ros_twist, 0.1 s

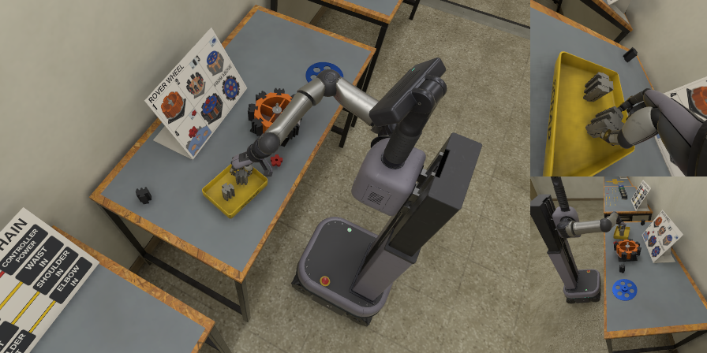R 500 133 868, 0 0 -100, 87 49 0, 23, tips 13 15 104, 11 64 105, 5 37 53, -8 36 47. Base. Camera 86 724 2104, 23 -44 -87, -88 -48 1

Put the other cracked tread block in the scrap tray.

twist: {linear: {x: 0.000, y: 0.000, z: 0.000}, angular: {x: 0.00, y: 0.00, z: 0.00}}
gripper: {position: 0.008}
thumb: {thumb_x: 0.000, thumb_y: 0.000, thumb_z: 0.000}
index: {index_x: 0.000, index_y: 0.000, index_z: 0.000}
middle: {middle_x: 0.000, middle_y: 0.000, middle_z: 0.000}
ring: {ring_x: 0.000, ring_y: 0.000, ring_z: 0.000}
cmd_vel: {linear: {x: 0.000, y: 0.000}, angular: {z: 0.00}}
